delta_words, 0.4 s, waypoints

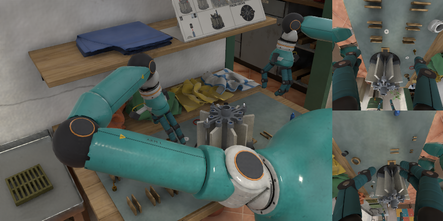R 356 560 1012, -22 97 -13, 51 0 -86, 53, tips 0 -36 145, 12 35 146, -12 35 146. L -34 550 766, 22 97 13, -51 0 86, 123, tips 0 72 147, 12 -67 149, -12 -69 148. Base. Camera 753, -3 53 85, 100 6 0

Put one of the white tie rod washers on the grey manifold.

R right 0 open 1t500500500i500501500m500501500 L down 1 cw 2 close 1t500495498i500502497m500503498
